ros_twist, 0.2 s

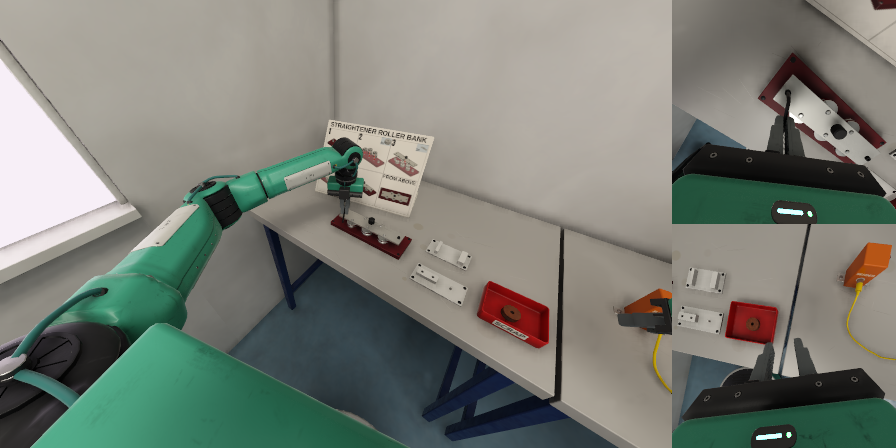R 479 -398 192, 44 4 -90, 9 -100 0, 30. L 704 225 85, 0 1 -100, 24 -97 -1, 4. Base. Camera 132 29 580, 68 27 -68, 37 -93 0

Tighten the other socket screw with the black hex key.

right_twist: {linear: {x: 0.000, y: 0.000, z: 0.000}, angular: {x: 0.00, y: 0.00, z: 0.00}}
right_gripper: {position: 0.030}
left_twist: {linear: {x: -0.003, y: 0.025, z: 0.001}, angular: {x: 0.00, y: -0.02, z: -0.67}}
left_gripper: {position: 0.000}
cmd_vel: {linear: {x: 0.000, y: 0.000}, angular: {z: 0.00}}
